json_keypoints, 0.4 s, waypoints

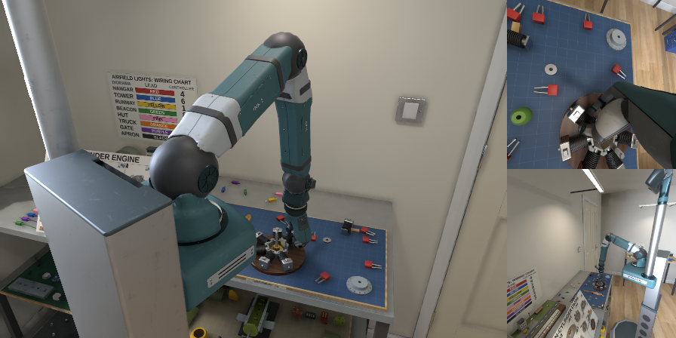R 492 74 60, 19 58 -79, -20 -77 -61, 10, tips 17 30 124, 16 64 125, 7 45 63. Base. Camera -278 -458 794, 66 59 -47, 66 -75 -1
{"arm": {"points": [469.7, 4.6, 155.2, 495.2, 85.7, 69.2, 489.1, 62.9, 51.0], "thumb": [17.0, 29.5, 123.5], "index": [16.2, 63.6, 124.5], "middle": [6.6, 45.0, 62.6]}, "base": [0.0, 0.0, 0.000]}

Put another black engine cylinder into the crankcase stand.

{"arm": {"points": [470.0, 4.1, 145.6, 494.3, 81.2, 56.3, 490.1, 65.8, 44.2], "thumb": [18.8, 47.4, 117.6], "index": [18.2, 47.5, 119.1], "middle": [6.6, 44.6, 63.0]}}
